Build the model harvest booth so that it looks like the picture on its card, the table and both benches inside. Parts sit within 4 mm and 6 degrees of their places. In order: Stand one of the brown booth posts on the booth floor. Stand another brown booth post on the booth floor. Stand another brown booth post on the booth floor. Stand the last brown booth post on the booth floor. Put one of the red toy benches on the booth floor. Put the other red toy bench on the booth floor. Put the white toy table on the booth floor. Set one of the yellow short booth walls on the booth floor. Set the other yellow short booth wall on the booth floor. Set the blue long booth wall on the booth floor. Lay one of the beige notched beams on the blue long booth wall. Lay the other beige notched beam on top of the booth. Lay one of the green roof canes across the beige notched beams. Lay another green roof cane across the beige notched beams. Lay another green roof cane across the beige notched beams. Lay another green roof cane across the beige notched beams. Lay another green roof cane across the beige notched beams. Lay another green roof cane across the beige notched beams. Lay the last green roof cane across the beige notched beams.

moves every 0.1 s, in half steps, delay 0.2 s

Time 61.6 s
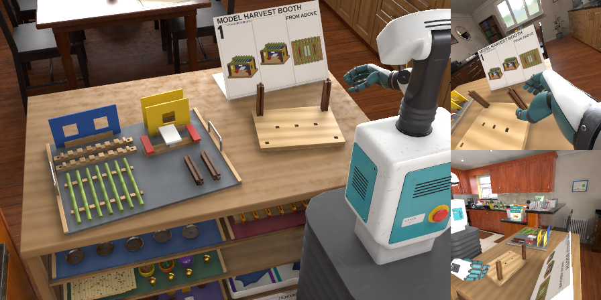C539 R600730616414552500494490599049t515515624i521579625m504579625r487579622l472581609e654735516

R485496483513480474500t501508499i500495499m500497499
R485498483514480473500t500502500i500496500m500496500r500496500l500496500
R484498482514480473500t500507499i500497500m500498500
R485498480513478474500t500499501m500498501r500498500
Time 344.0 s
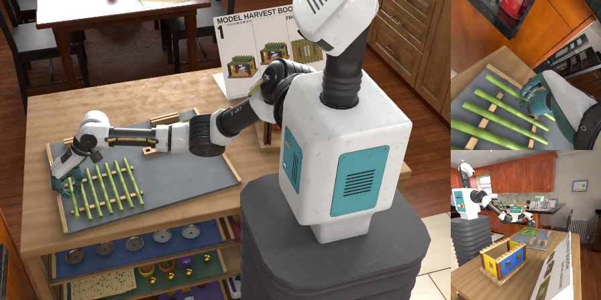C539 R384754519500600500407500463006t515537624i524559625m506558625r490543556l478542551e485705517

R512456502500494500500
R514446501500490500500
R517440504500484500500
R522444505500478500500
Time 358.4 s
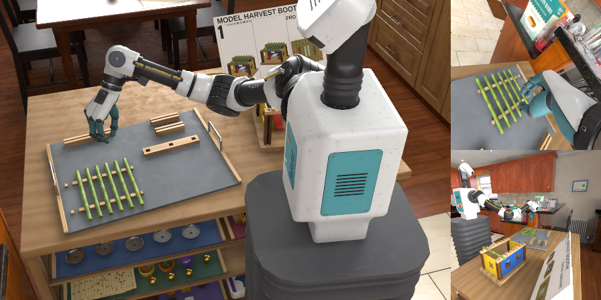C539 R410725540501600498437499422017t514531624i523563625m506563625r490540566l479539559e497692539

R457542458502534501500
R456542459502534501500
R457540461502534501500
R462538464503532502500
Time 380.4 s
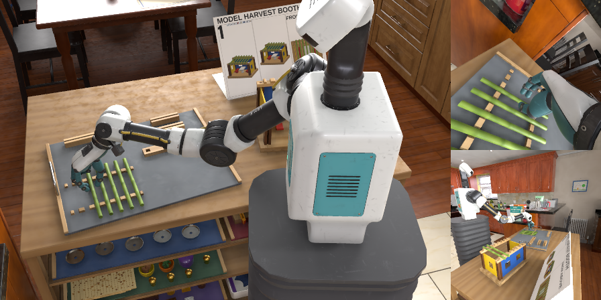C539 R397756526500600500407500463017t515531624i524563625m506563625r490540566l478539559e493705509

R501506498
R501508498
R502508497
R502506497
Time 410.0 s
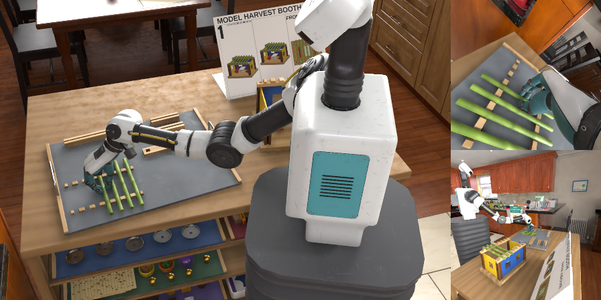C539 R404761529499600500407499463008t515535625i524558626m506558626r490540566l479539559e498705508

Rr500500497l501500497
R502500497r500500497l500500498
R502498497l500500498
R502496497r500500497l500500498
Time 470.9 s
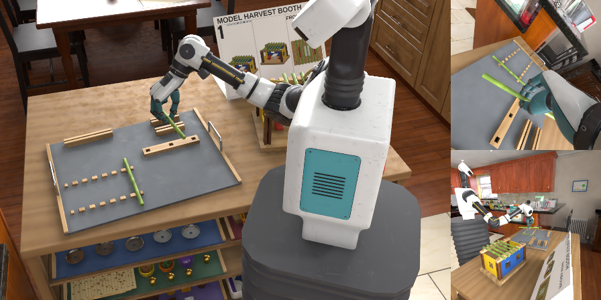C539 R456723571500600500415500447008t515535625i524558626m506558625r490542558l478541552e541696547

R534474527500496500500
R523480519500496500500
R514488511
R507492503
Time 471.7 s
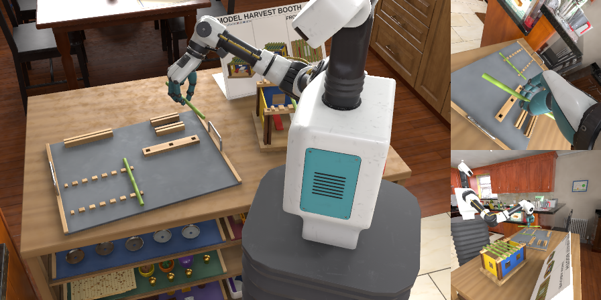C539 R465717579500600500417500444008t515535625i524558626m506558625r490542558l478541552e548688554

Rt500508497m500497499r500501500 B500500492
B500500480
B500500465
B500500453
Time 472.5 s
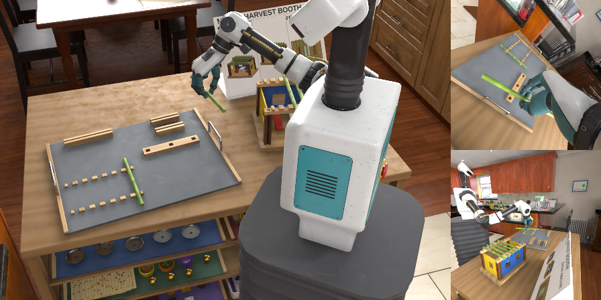C539 R494717592500600500408500461008t514536624i524558626m507558626r490542558l478541552e571689551

B500500430
B500500435
B500500444
B500500455
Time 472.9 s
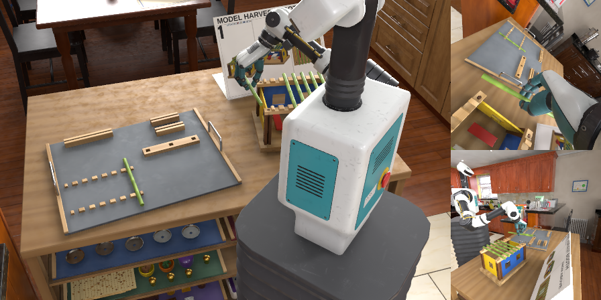C539 R523717599500600500402500479008t514536624i524558626m507558626r490542558l478541552e593689543

B500500469
B500500484
hold
hold
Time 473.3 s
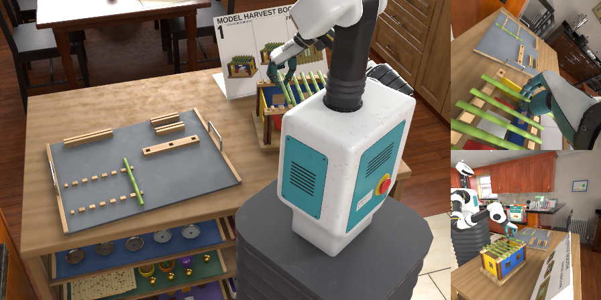C539 R543717601499600500400499491008t514536624i524558626m507558626r490542558l478541552e604689538

hold
hold
hold
hold
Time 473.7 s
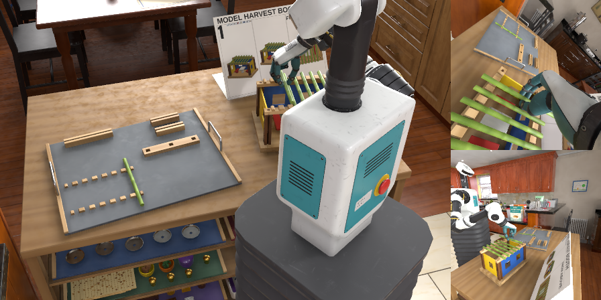C539 R543717601500600500400500491008t514536624i524558626m507558626r490542558l478541552e604689538

R498498496
R495502496t501508498m499495498
R495506496
R495508496500502500500
R497508495
R495508493501502498500
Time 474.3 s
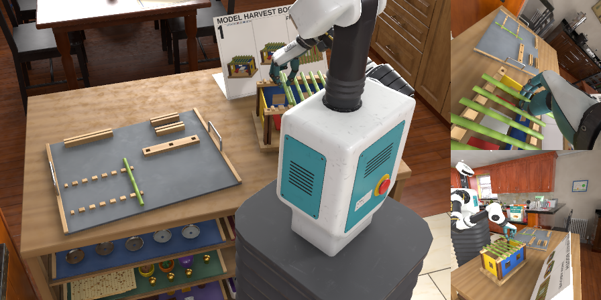C539 R542719601500600500400500492008t514535624i523558626m506558626r490542558l478541552e603690537

R495506493
R494506495
R495506496500502500500
R495506496
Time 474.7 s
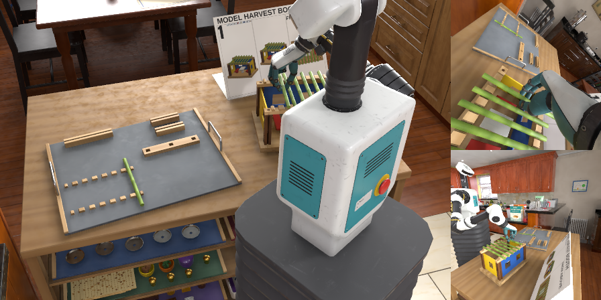C539 R541721600500600500400500493008t514535624i523558626m506558626r490542558l478541552e602691537

R495506496
R498506496
R498506496
R498506496
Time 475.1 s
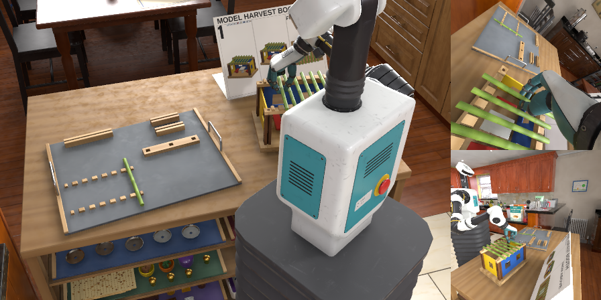C539 R541723600500600500400500493008t514535624i523558626m506558626r490542558l478541552e602692536

R498506496
R501506496
R501504496
R500502497
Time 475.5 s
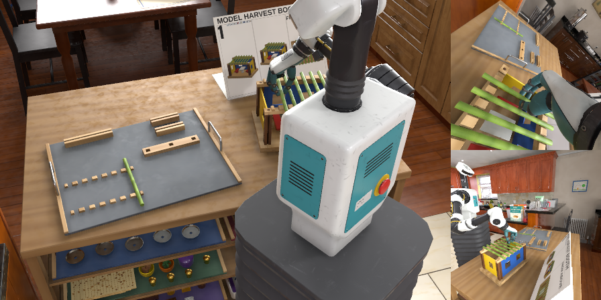C539 R541725599500600500400500493008t514535624i523558626m506558626r490542558l478541552e602693535

R500500497
hold
hold
Rt501507498i500497499m500497499
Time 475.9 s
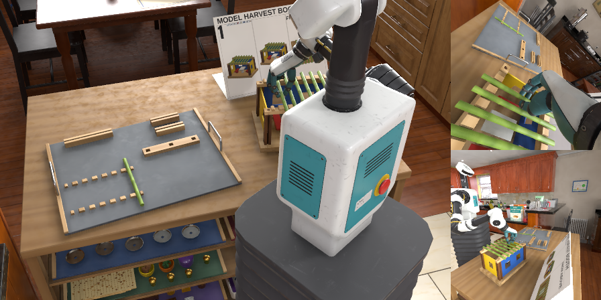C539 R541726599500600500400500493008t514535624i523558626m506558626r490542558l478541552e602693535

Rt500503499i500499499m500499499
Rt500499500i500501500m500501500
Rt500497500i500503500m500503500
Rt500496500i500504500m500504500
hold
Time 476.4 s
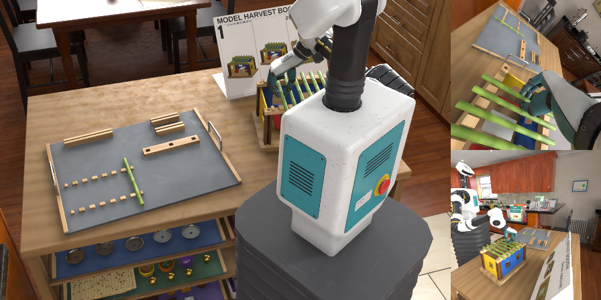C539 R541726599500600500400500493012t514533625i524560626m506560626r490542558l478541552e602693535

Rr500500502l500500502
Ri500501500
Rr500499502l500499502
R498496499
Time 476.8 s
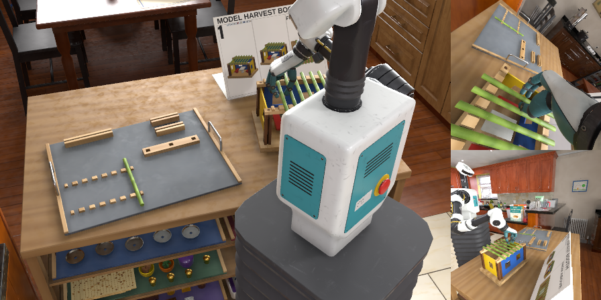C539 R541726599500600500400500493016t514531624i524562625m506563626r490542559l478541553e602693535

R498494499r500499501
R500492497r500500501l501500501
R498488496t501500500r500499503l500500502
R498482496l500500503
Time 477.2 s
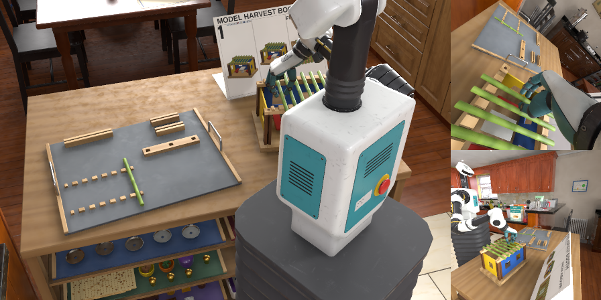C539 R541726600500600500400500493017t514531624i524563625m506563626r490541561l478540555e601693535

R500476497r500499503
R501470498r500500502
R498466499r500500502l500500502
R498466499r500500502
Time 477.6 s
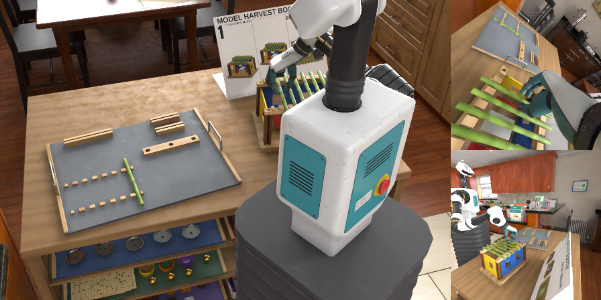C539 R541722600500600500400500493017t515531624i524563625m506563626r490540564l478540557e602692536

R500470497t500501500l501500501
R498480496l501499501
R498490496
hold
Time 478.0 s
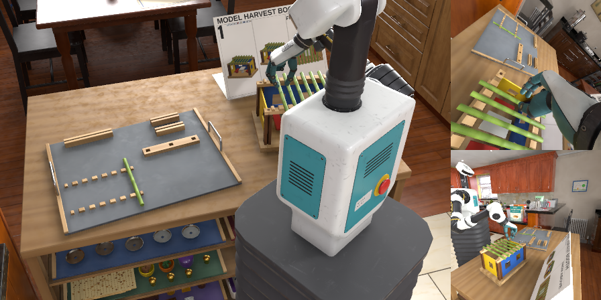C539 R541716600500600500400500493016t515531624i524563625m506563626r490540566l479540559e602690538

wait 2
B500500506
B500500519
B500500535
B500500550
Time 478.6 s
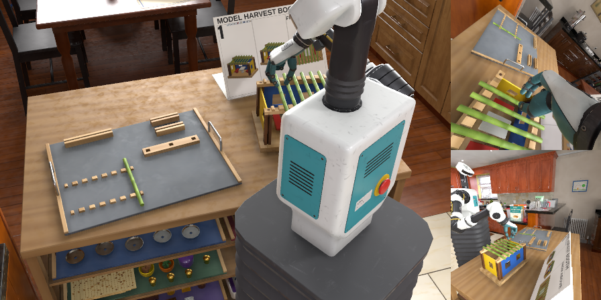C539 R537716599500600500400500491016t515532624i524563625m506563626r490540566l479539560e600690539

B500500560
B500500566
B500500569
B500500567
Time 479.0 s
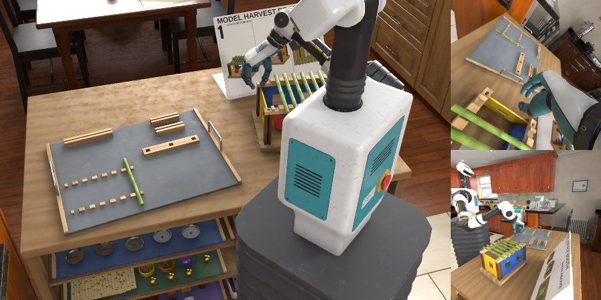C539 R513716596500600500403500476016t515532624i524563625m506563626r490540566l479539560e581690547

B500500561
B500500550
B500500538
B500500523
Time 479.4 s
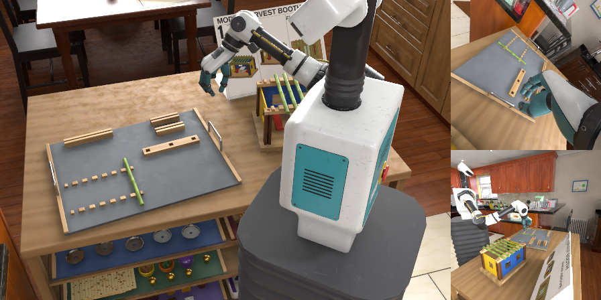C539 R483716587500600500409500458016t515532624i524563625m506563626r490540566l479539560e561690552

hold
hold
hold
hold
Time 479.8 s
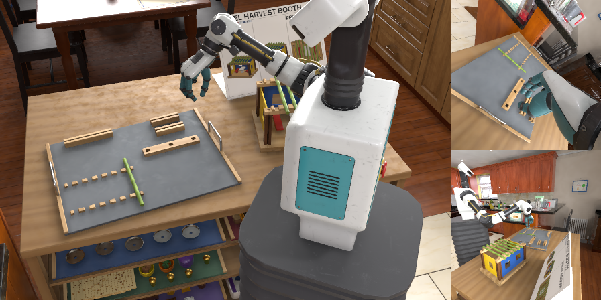C539 R475716583500600500412500453016t515532624i524563625m506563626r490540566l479539560e557690552

hold
R495498493t500499500i500501500
R490502487
R481506479500502500500
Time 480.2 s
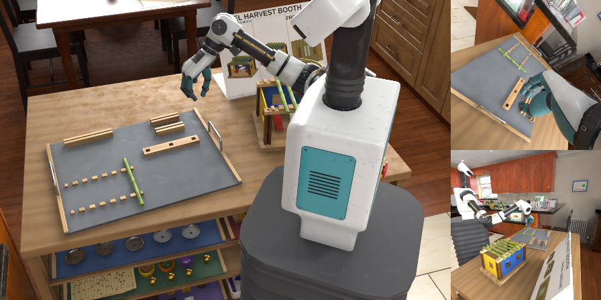C539 R475716583500600500412500453016t515532624i524563625m506563626r490540566l479539560e556690552

R471512472
R462518462500502500500
R457524455500502500500
R452526451500504500500
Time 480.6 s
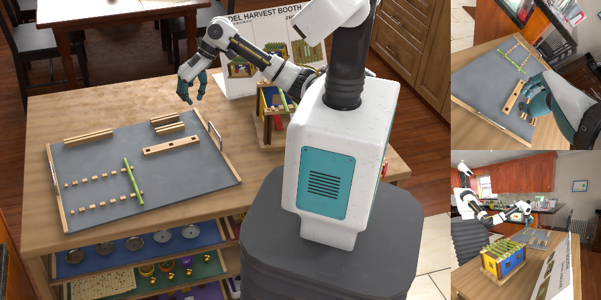C539 R470719579500600500411500454017t515531624i524563625m506563626r490540566l479539560e551695548

R450526450
R449526449502504501500
R447526448
R446524449500504500500
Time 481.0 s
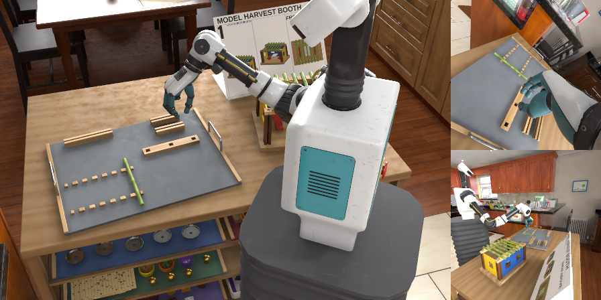C539 R460725569500600500410500456017t515531624i524563625m506563626r490540566l479539560e541703539

R446524449
R446526449502504501500
R447526448502504501500
R450524447
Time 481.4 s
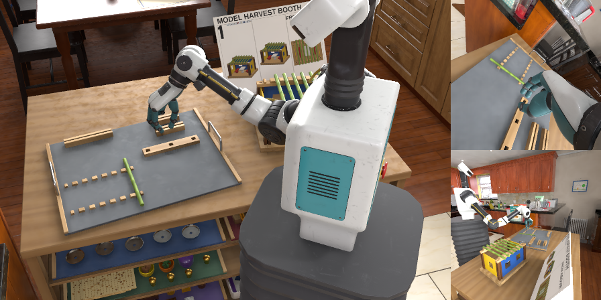C539 R448731559500600499409500458017t515531624i524563625m506563626r490540566l479539560e529708527

R451524446500502500500
R450524447500504500500
R452524448502504501500
R457526455502504501500
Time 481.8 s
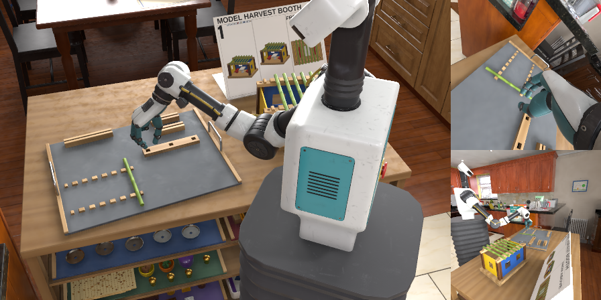C539 R435738546500600499408500461017t515531624i524563625m506563626r490540566l479539560e519709516

R463530460
R471530469
R478530477
R487530487502502501500
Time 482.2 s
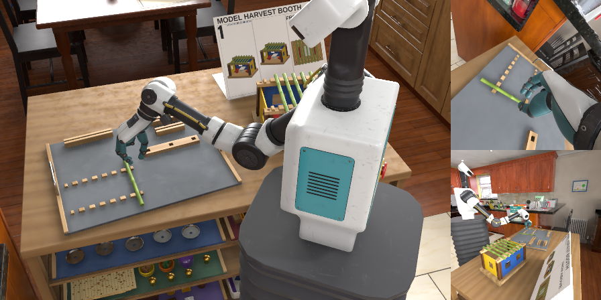C539 R426745538500600500407500462017t515531624i524563625m506563626r490540566l479539560e513709508

R496530492
R501526496
R501522496
R501514496
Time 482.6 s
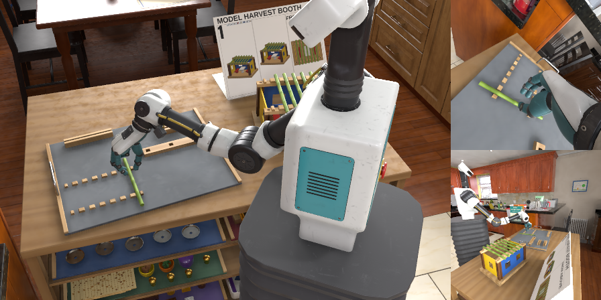C539 R425751537500600500407500463017t515531624i524563625m506563626r490540566l479539560e513709506

R501508498
R501502498
hold
hold
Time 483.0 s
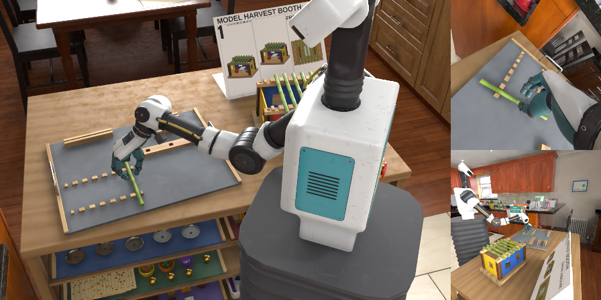C539 R424755537500600500407500463017t515531624i524563625m506563626r490540566l479539560e513709506

R502498497
R502502497
R501504498
R501506498
R501506498
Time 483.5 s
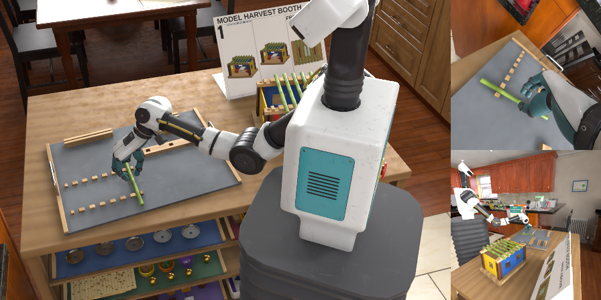C539 R425756537500600500407500463017t515531624i524563625m506563626r490540566l479539560e513709506

R501508498
R501508498
R501506498
R501504498
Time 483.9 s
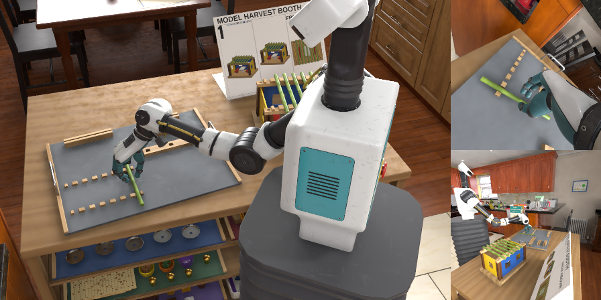C539 R425758537500600500407500463017t515531624i524563625m506563626r490540566l479539560e513709506

R503506500
R503506500
R501504498
hold
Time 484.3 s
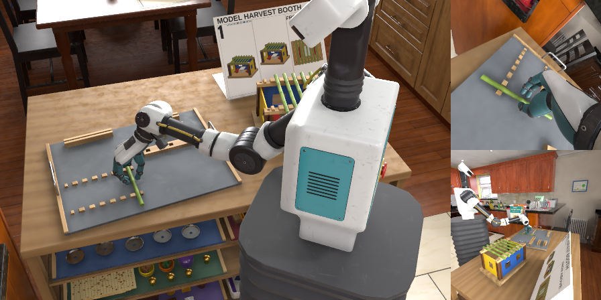C539 R425760537500600500407500463017t515531624i524563625m506563626r490540566l479539560e513709506

R500498497
hold
hold
hold
R502498497t500503499i500499499m500498499
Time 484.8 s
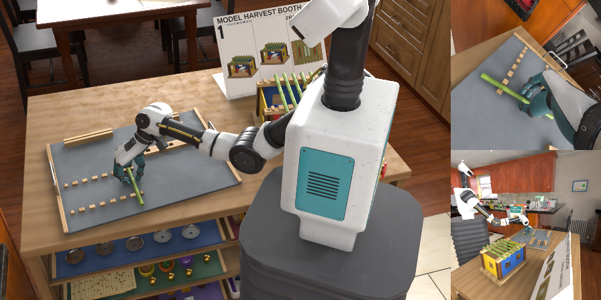C539 R425761537500600500407500463017t515531624i524563625m506563626r490540566l479539560e513709506

Rt501507498i499497499m500496498r500500498l500500498
R502500497t500505500i500496500m500495500r500500501l500501500
R501500496t500502501r500500501l500500501
Rt499496501i500497501m500502501r500500501l500500501
R502500497i500496500
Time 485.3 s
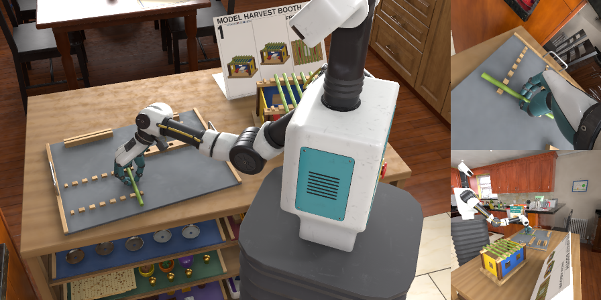C539 R425761537499600500407500463009t515535624i524560625m506559625r490540566l479539559e513709506

Rt500497500i500495500
Ri500494500
Rt500502500i500499500m500499500
Rt501507499i499498499m500497499r500500499l500500499
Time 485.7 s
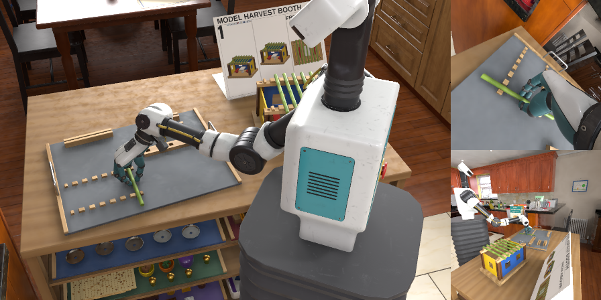C539 R424761537499600500407499463012t515532624i524556626m506561625r490540566l479539560e513709506

Rt501509498i499497498m500496499r500500498l500500498
R504500498t501505498i499499498m500498499
R502498497t500500499i500502499m500502500r500501500l501500500
R502496497t500496501i500504500m500504501r500500501l501500502
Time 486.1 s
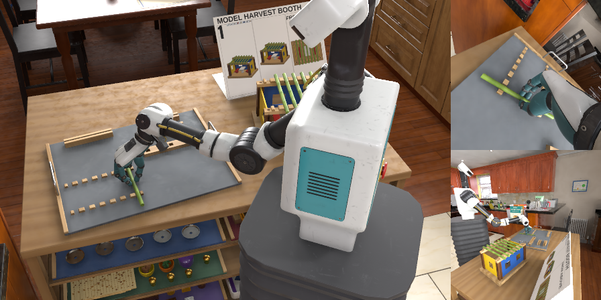C539 R425761537499600500407499463008t515535624i524558626m506558625r490540565l478539558e513709506

R501494496t500496501i500504500
Ri500504501r500500501l500500501
Ri500502500
hold
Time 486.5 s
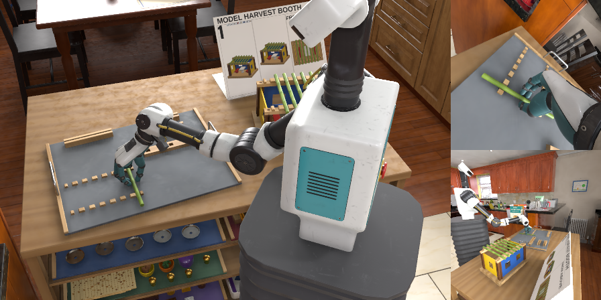C539 R425761537500600500407500463016t515531625i524563626m506562626r490540566l479539560e513709506

Ri500499500
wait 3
R500498497t500506500i500494500m500494500
R500500497
R501500498t500506500i500493500m500494500
Rt500502499m500499499
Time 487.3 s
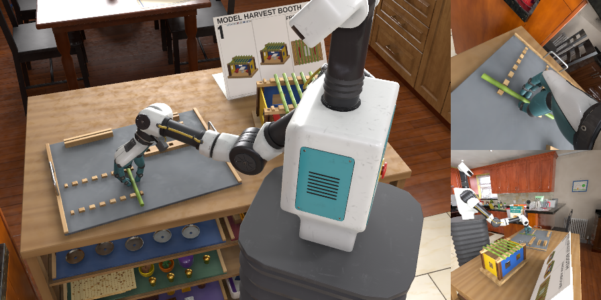C539 R425761537499600500407500463009t515534625i524558626m506558626r490540566l479539560e513709506

Rt500506498i499496498m500497498r500500499l500500499
Rt501511496i499495497m500496497r500500497l500500497
Rt501513496m500495498
Rt501512496i499495498r500500497l501500497
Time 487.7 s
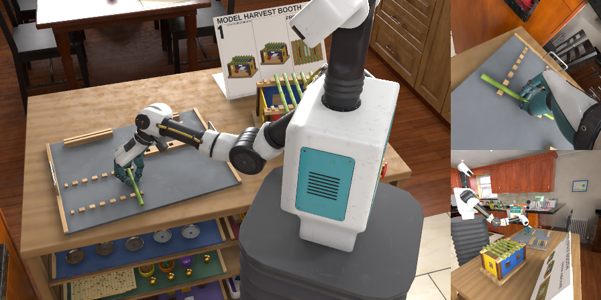C539 R425761537500600500407500463007t515535624i524557625m506557625r490540564l479539558e513709506

Rt501511497r500500497l501501497
hold
Rr500500497l500500498
R501496498i499494498l500500498
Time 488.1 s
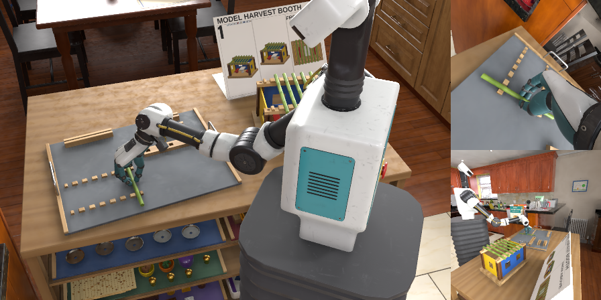C539 R425761537499600500407500463006t515535624i524557625m506557625r490540561l479540555e513709506

R501490498r500501497l500500498
R501484498
R500484497r500501498l500501498
R498486496
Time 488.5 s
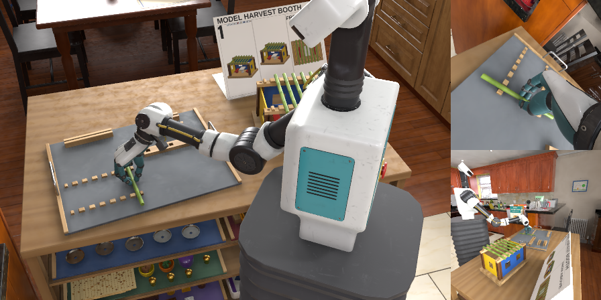C539 R425760537500600500407500463006t515535625i524557625m506557625r490541558l479540552e513709506

R493490492
R489492491r499501499l500501499
R486496492
R486498492
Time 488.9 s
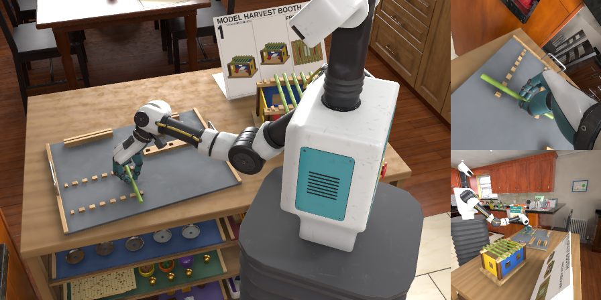C539 R423758536500600500407500463006t515535625i524556625m506557625r490542556l478541551e512708505

R493500492
R498500496
hold
hold
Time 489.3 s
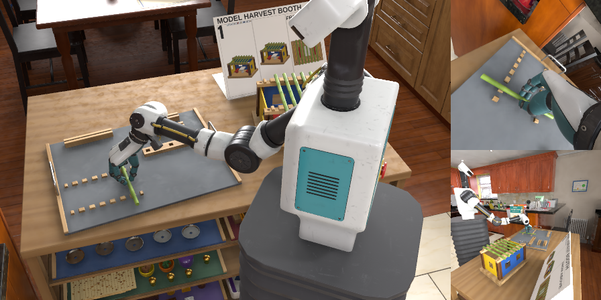C539 R421759535500600500407500463006t515535625i524556625m506557625r490542556l478542551e510707505

Rt501508498i499496499m500497499r500501500
R500498497t500503499i500499499m500499499
Rt500499500i500501500m500501500r500499500
Rt500497500i500503500m500503500r500499500
Rt500496500i500505500m500505500
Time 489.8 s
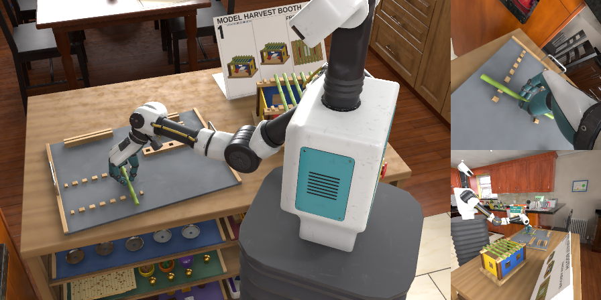C539 R421759535500600500407500463009t515534625i524557625m507558625r490542556l478542551e510707505

Ri500504500
Ri500503500r500500502l500499501
Rt500500499r500500504l501497503
Rt500501500r500499503l501498505
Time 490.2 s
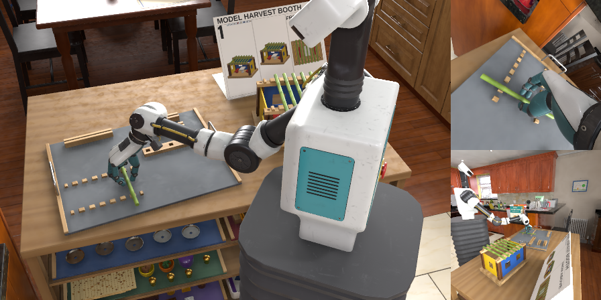C539 R421759535500600500407500463017t515530625i524562625m507562625r490541557l478541551e510707505

R502500497r500499506
R504502498t500505500i499495500m500495500r500499507l500500506
Rt500506500
Ri500495500m500495500
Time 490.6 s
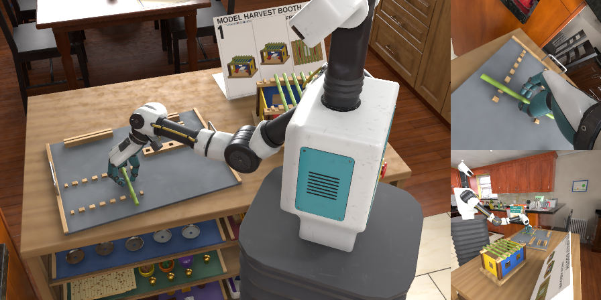C539 R421760535500600500407500463012t515533625i524560625m507560625r490540565l479539558e510707505

Rt500500499i500495500m499500500
Rt500504498i500498499m500498499r500500499
Rt501509497i499497498m500496498r500500497l500500497
Ri499499499l501500497
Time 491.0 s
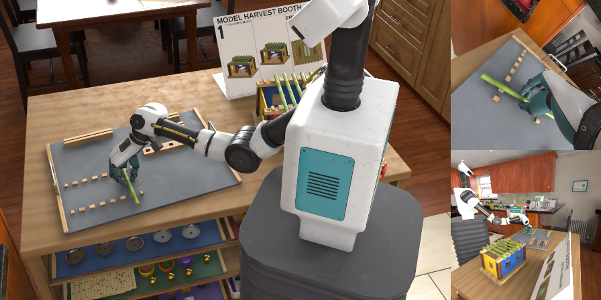C539 R421760535500600500407500463009t515534624i524557626m506559625r490540566l479539559e510707505

Rt501508498i499498499r500500497
Ri499497499r500500497l501501498
Ri499496499l500500498
Rr500500497l500500498
